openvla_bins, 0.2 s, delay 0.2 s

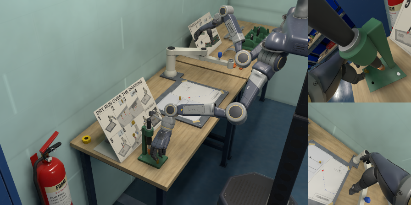R 314 -383 1990, 1 83 56, -85 -29 43, 96, tips 15 -12 123, 21 106 124, 4 106 125, -13 107 122, -28 104 102. L 18 260 1567, 1 83 56, 52 -48 70, 24, tips 15 -28 124, 24 -66 126, 7 -66 125, -10 -40 66, -22 -39 60. Base. Camera 1161, 0 -83 -56

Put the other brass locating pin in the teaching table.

128 128 128 128 128 128 255 128 128 128 128 128 128 128 128 128 128 128 128 128 128 128 129 133 132 129 128 127 63 128 128 128 128 128 128 128 128 128 128 128 128 128 128 128 128 128 128
